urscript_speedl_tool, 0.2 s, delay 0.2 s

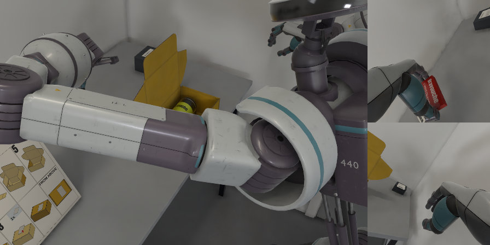R 409 785 1411, -37 86 36, -62 -51 59, 31, tips 21 32 153, 30 84 155, 6 84 154. L -339 788 1037, -16 98 -10, 60 2 -80, 94, tips 21 0 154, 30 -113 155, 6 -114 155. Base. Camera 1810, 3 65 76, 100 -4 0

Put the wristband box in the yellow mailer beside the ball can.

speedl(in_tool([0.000, 0.000, 0.000, 0.00, 0.00, 0.00]), a=5) # right
rq_move(188) # right
set_thumb([0.000, 0.000, 0.000]) # right
set_index([0.000, 0.000, 0.000]) # right
set_middle([0.000, 0.000, 0.000]) # right
speedl(in_tool([0.048, 0.189, -0.071, -0.06, -0.08, -0.33]), a=5) # left
rq_move(85) # left
set_thumb([0.000, 0.000, 0.000]) # left
set_index([0.000, 0.000, 0.000]) # left
set_middle([0.000, 0.000, 0.000]) # left
set_base([0.000, 0.000, 0.00])
